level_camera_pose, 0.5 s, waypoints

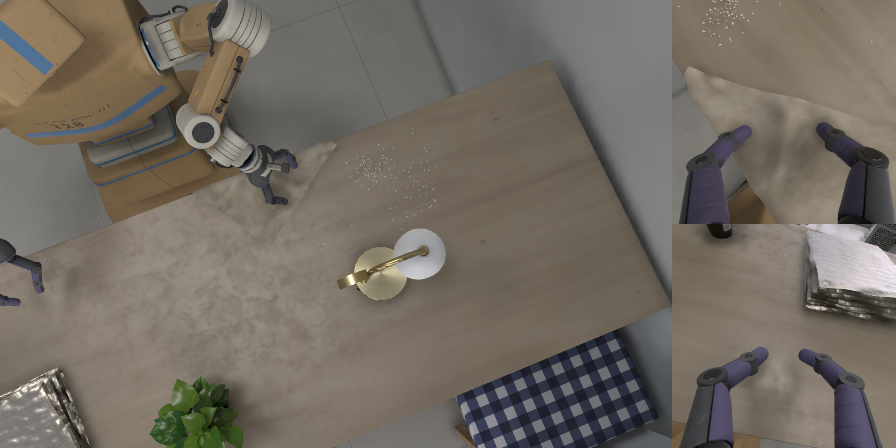R -654 1067 31, 27 74 -61, -85 -12 -51, 34, tips 0 -26 146, 0 25 147. L -114 1171 299, 45 89 -11, -24 0 -97, 75, tips 0 46 146, 0 -46 147. Camera 1937, 0 99 17, 100 0 0
R337767258527574439415488449034t500500500i500500500 L471793325545589489476500403075t500500500i500500500

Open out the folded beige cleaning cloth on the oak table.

L474793326545588489476500403075i500499500
